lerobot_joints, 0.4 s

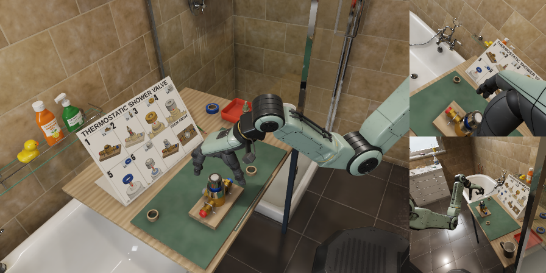R joints -38 30 104 -22 -102 27, 606 329 1029, 0 0 -100, 100 -1 0, 114, tips 19 -11 148, 31 121 150, 8 123 150, -13 48 79. Torso joints 669. Camera 342 872 1691, 36 -67 -65, -91 -41 -9
{"j1.pos": -37.5, "j2.pos": 29.7, "j3.pos": 104.2, "j4.pos": -22.2, "j5.pos": -101.9, "j6.pos": 27.0, "grip.pos": 99, "thumb_x.pos": 19.1, "thumb_y.pos": -10.6, "thumb_z.pos": 148.2, "index_x.pos": 30.9, "index_y.pos": 121.4, "index_z.pos": 150.3, "middle_x.pos": 8.5, "middle_y.pos": 122.9, "middle_z.pos": 149.8, "ring_x.pos": -13.4, "ring_y.pos": 48.4, "ring_z.pos": 79.4, "t1.pos": 669.4}

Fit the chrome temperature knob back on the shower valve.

{"j1.pos": -44.3, "j2.pos": 29.3, "j3.pos": 104.6, "j4.pos": -25.8, "j5.pos": -104.2, "j6.pos": 31.5, "grip.pos": 100, "thumb_x.pos": 19.2, "thumb_y.pos": -12.9, "thumb_z.pos": 147.8, "index_x.pos": 30.9, "index_y.pos": 125.7, "index_z.pos": 149.1, "middle_x.pos": 8.4, "middle_y.pos": 125.3, "middle_z.pos": 149.8, "ring_x.pos": -13.4, "ring_y.pos": 48.4, "ring_z.pos": 79.5, "t1.pos": 669.4}
